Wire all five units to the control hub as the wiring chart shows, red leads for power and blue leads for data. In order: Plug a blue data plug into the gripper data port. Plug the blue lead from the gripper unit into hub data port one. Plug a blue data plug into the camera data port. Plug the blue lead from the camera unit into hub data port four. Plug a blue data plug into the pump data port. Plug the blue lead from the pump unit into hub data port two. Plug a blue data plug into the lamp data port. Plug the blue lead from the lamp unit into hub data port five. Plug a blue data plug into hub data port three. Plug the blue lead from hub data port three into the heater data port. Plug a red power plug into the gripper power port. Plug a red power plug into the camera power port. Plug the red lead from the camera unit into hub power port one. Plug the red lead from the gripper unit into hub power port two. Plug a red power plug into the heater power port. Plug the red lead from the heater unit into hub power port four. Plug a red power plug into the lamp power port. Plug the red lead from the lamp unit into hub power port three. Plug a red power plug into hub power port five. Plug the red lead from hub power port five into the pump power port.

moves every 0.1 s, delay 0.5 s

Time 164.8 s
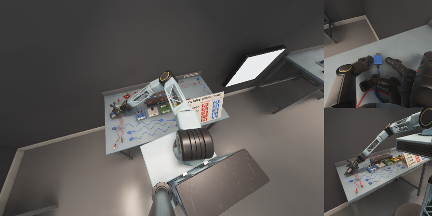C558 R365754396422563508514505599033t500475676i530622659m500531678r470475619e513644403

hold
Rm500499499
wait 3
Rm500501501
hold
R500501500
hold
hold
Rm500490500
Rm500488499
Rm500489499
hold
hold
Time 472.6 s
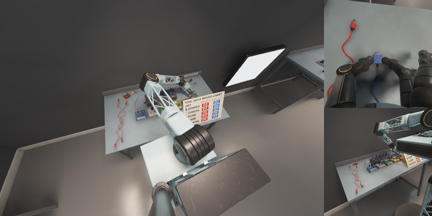C558 R588752476562576519531497405021t500476676i530611668m500521678r470613666e477638392

R497472491i500506496r500499500
R495474485i500508495r500502498
R492478478500501500500i500507496r500503498
R490483474500502500500
R490487472i500504498r500504498
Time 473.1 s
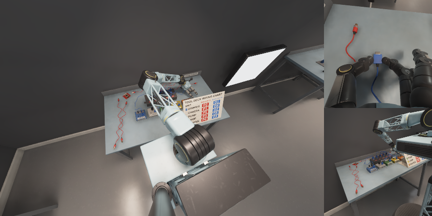C558 R587746476562576520532499405021t500476676i530599674m500521678r470606671e475632392

R490492471500502499500
R490496469
R489500467500502500500
R489500467500502500500
R490501468499502500500
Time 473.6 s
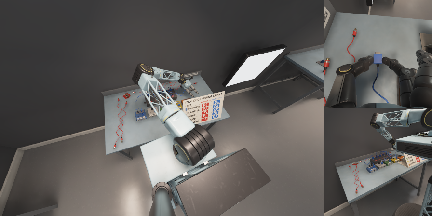C558 R584734468562576520531499405022t500476676i530607670m500521678r470607670e469617388

R490501468499502500500
R491503470
R492506475500502500500
R493510482
R496512488
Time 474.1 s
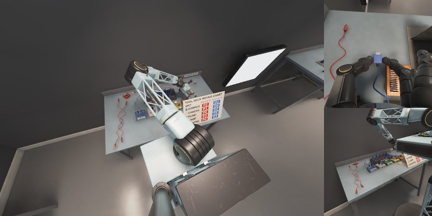C558 R579731452563576519529500404022t500476676i530610668m500521678r470610668e461609382

R498510493
hold
hold
hold
R500500500
